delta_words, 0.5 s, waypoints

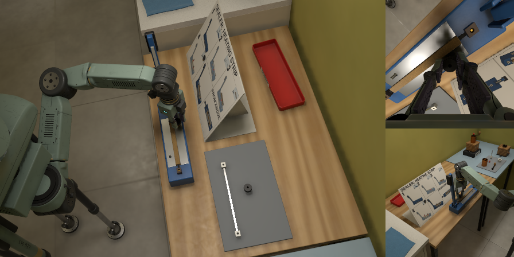R -204 1261 763, 0 100 0, 47 0 88, 24. Base. Camera 1351, -10 86 50, 99 12 0

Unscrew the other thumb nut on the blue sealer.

R down 1 away 2 tipaway 0 open 14
